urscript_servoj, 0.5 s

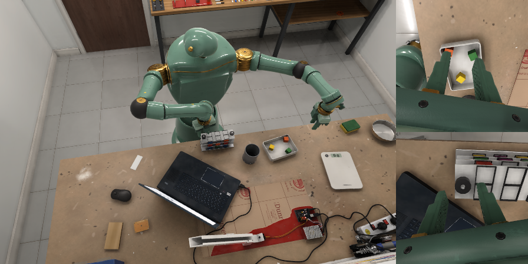R joints 125 26 -105 119 -103 91 -127, 420 -71 910, 0 0 -100, -17 99 0, 40. L joints 107 62 -73 74 139 -139 -43, 553 484 980, 0 0 -100, 95 -30 0, 31. Torso joints 207. Base. Camera 1082 -277 2036, -51 13 -85, 25 97 0
servoj([2.1828, 0.4533, -1.8361, 2.0814, -1.8051, 1.5812, -2.2189]) # right
rq_move(161) # right
servoj([1.8661, 1.0888, -1.2813, 1.2829, 2.4245, -2.4264, -0.7588]) # left
rq_move(184) # left
set_torso([0.207])
set_base([0.000, 0.000, 0.0000])

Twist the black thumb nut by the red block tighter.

servoj([2.1250, 0.4358, -1.8746, 2.0811, -1.8609, 1.5329, -2.1822]) # right
set_base([0.000, 0.000, 0.0003])
